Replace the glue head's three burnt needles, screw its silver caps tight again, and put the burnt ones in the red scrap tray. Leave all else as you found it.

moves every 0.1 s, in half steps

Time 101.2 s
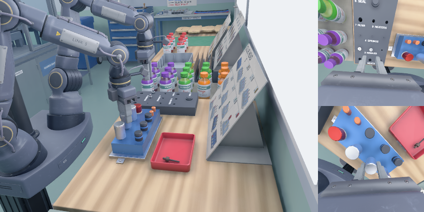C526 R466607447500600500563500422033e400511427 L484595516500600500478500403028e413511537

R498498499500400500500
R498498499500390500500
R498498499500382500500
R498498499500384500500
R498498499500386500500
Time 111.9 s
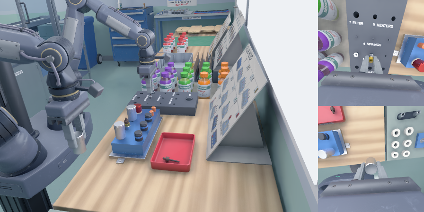C526 R443591391500600500475500403033e368511384 L484612516500600500478500403013e420512535

hold
hold
L497498498
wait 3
L500502500
L499506502
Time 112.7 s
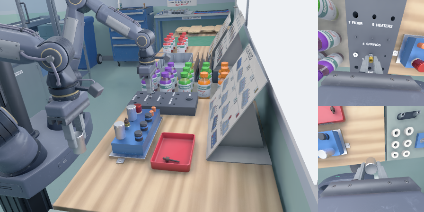C526 R443591391500600500475500403033e368511384 L484612516500600500478500403013e420512535

L499508502
L497508500
L497508500
L497510500
L499508502
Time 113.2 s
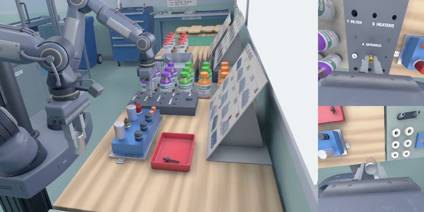C526 R443591391500600500475500403033e368511384 L484615516500600500478500403013e421513535

L499508502
L499506502
hold
L498500499
hold
hold
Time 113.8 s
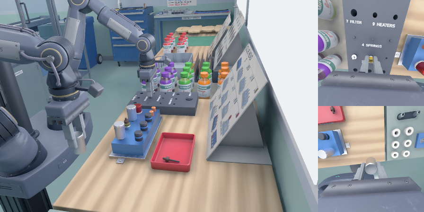C526 R443591391500600500475500403033e368511384 L484616516500600500478500403013e422513534

L497500500500500500515
hold
hold
hold
hold
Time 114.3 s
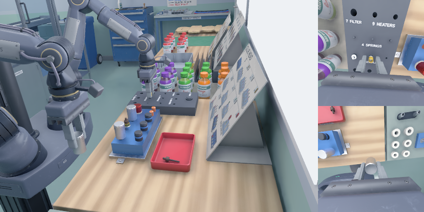C526 R443591391500600500475500403033e368511384 L484616516500600500478500403028e422513534

hold
L499488502
L499470502
L498444496
L496422489
L491420470
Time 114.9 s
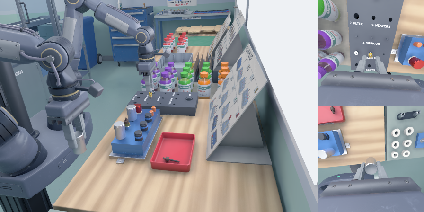C526 R443591391500600500475500403033e368511384 L484606515500600500478500403028e417512536

L484432444
L478458419
L472482404
L471496398
L470500400
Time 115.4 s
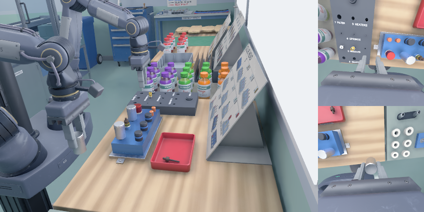C526 R443591391500600500475500403033e368511384 L479596494500600500478500403028e416511533

L470500400
L470498400
L470498397
L473500399
L473500402
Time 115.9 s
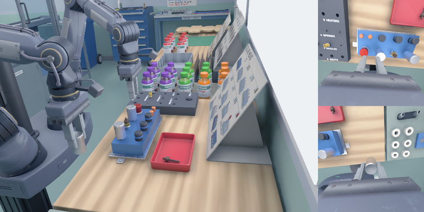C526 R443591391500600500475500403033e368511384 L471596467500600500478500403028e423511523

L472500404
L473502415
L479510433
R499498502 L488518454
L493524477
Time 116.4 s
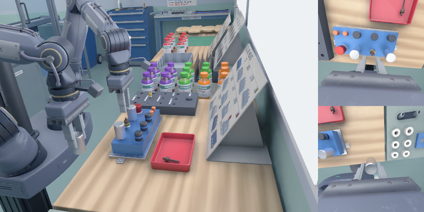C526 R443591391500600500475500403033e368511384 L466598447500600500478500403028e428513510

L497520495
hold
hold
hold
hold
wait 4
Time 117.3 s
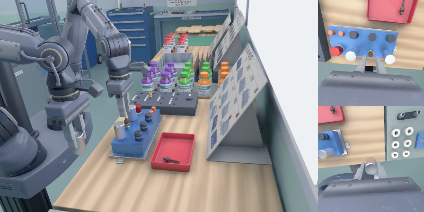C526 R443591391500600500475500403033e368511384 L466601446500600500478500403028e429513509

L498520503
L498538503
L499542502
L499532502
L499518502
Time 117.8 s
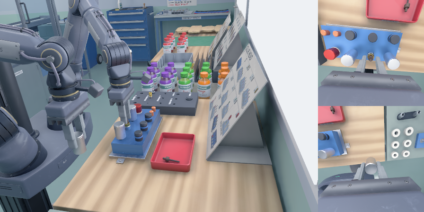C526 R443591391500600500475500403033e368511384 L466609446500600500478500403028e431514507

hold
hold
L499498502500500500485
hold
hold
hold
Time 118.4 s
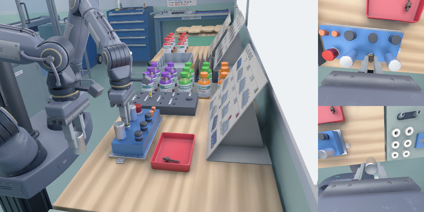C526 R443591391500600500475500403033e368511384 L466609446500600500478500402015e431514507

hold
hold
L499482502
L499464502
L498450503
L500444500
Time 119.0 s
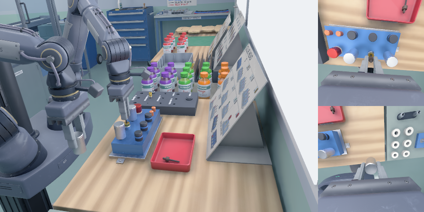C526 R443591391500600500475500403033e368511384 L466603447500600500478500403015e429513509

L509438495500500497500
L524438486498500496500
L547456473499500492500
L570482461497500488500
L587498449497502485500
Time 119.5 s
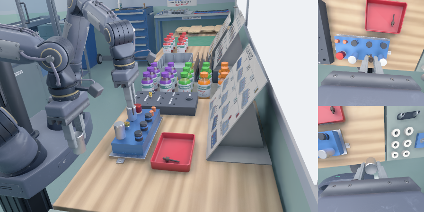C526 R443591391500600500475500403033e368511384 L475591441506600499478500403015e431514505

L596502446495500483500
L598502445495500483500
L598506445495500481500
L594524447496500482500
L583544453495500483500
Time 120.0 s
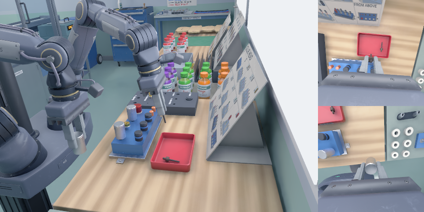C526 R443591391500600500475500403033e368511385 L500594426520598496477500403015e441524490

L558564469496500489500
L530570485498502493500
L508558496
L500538500
L499518502
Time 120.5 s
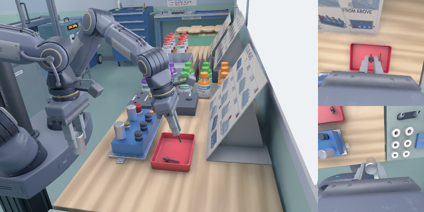C526 R443591391500600500475500403033e367511385 L509609422525597494477500403015e447531484

hold
hold
L499520502
L499542502
L498548503
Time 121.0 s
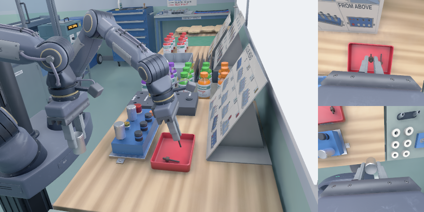C526 R443591391500600500475500403033e368511385 L509614422525597494477500403015e448532483

L498536503
L488524506499498502500
L478516508501498506500
L473516509501500508500
L474522507501500508500
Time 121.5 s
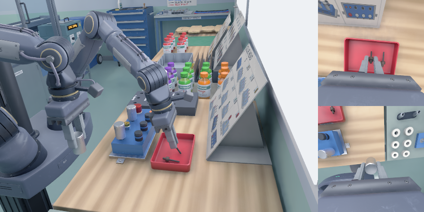C526 R443591391500600500475500403033e368511385 L505621423522597495477500403015e448533483

L478524505501500508500
L485522503502500507507
L490514503
hold
hold
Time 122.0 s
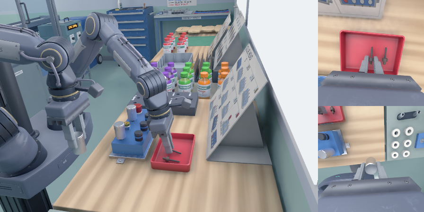C526 R443591391500600500475500403033e368511385 L502625423518598496477500403018e449534482

hold
hold
hold
hold
L499478502
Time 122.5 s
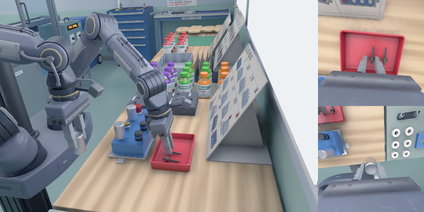C526 R443591391500600500475500403033e368511385 L502625423518598496477500403023e449534482

L500454503
L499426504499502502500
L497412510
L493416535502500501500
L487432561502498504500
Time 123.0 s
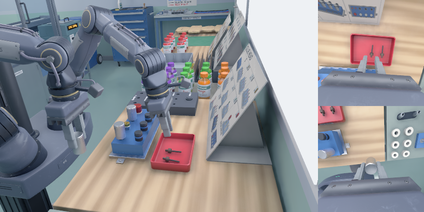C526 R443591391500600500475500403033e368511385 L502608426517598496477500403023e445527488

L483462586
L480486602501500506503
L479496611502500507500
L478498608502500507500
L477500612502500507500
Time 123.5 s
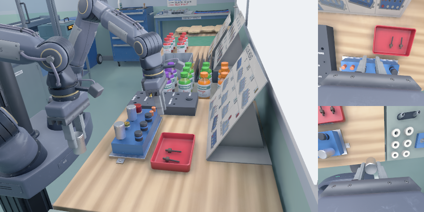C526 R443591391500600500475500403033e368511385 L497603451512599497477500403026e439518507

L477500612502500507500
L479500611502500507500
L479498611502500507500
L477498609
L477498612503500505500
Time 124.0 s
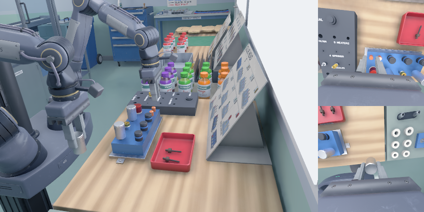C526 R443591391500600500475500403033e368511384 L491603480507600498477499403026e429514524

L477500612502500507500
L478500608502498507503
L478500602502498507500
L478500598
L483510579502500504500
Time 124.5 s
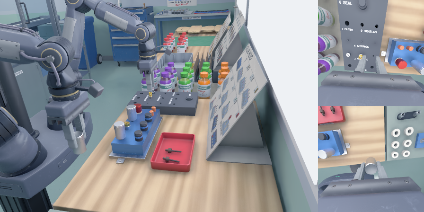C526 R443591391500600500475500403033e368511384 L486603508502600499478499403029e419512535

L487522561
L492530532
L496526515502500501500
L498516503
hold
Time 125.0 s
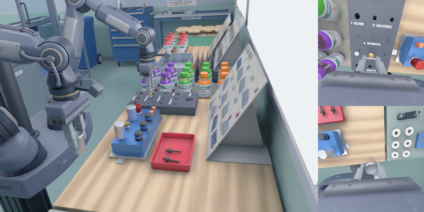C526 R443591391500600500475500403033e368511384 L484609516500600500478500403029e419512536

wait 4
L498498499
hold
L498498499
hold
hold
L497522500
L497542500
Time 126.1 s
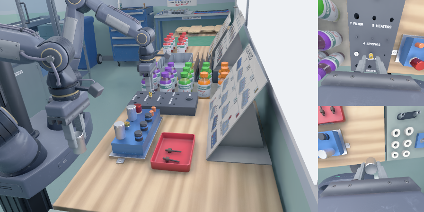C526 R443591391500600500475500403033e368511384 L484610516500600500478500403029e420513536

L497548500
L497536500
L497520500
hold
hold
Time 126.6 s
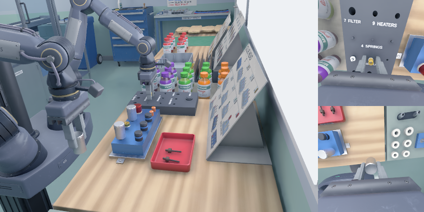C526 R443591391500600500475500403033e368511384 L484619516500600500478500403029e424514535

L497498500498500499482
hold
L500498500500500500500
L500498500
hold
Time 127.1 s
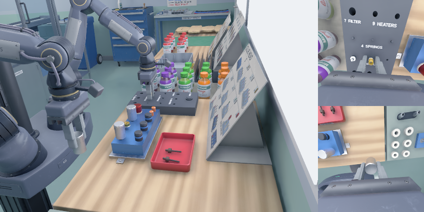C526 R443591391500600500475500403033e368511384 L484618516500600500478500403017e424514535

hold
hold
hold
L497480500
L497462500
L497448500
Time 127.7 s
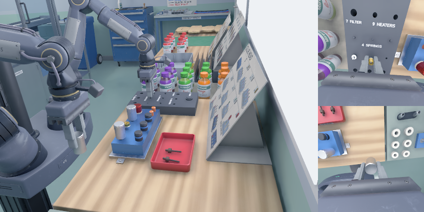C526 R443591391500600500475500403033e368511384 L484615516500600500478500403015e421513535

L498442499
L498424493
L495408483
L487412459
L479426430
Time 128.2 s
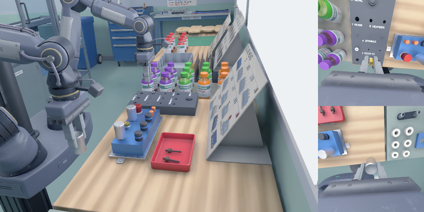C526 R443591391500600500475500403033e368511384 L483595512500600500478500403015e413511537

L473452405
L469478394
L469494388
L467498390
L467498387
